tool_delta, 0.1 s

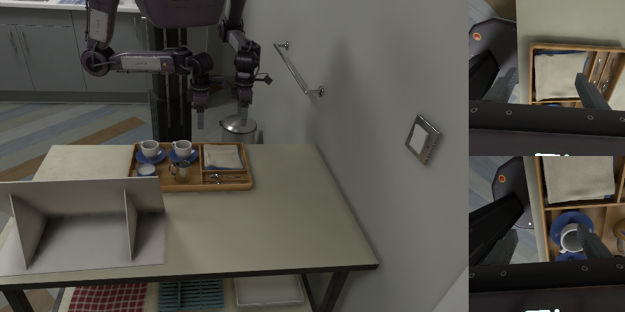R -83 608 1072, 0 100 8, 11 8 -99, 85. L 69 608 1091, 1 99 -14, 11 -14 -98, 83. Base. Camera 758, 4 58 81, 100 -7 0

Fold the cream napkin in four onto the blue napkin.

R486496486511500500525 L511498485499501500527 B500500500
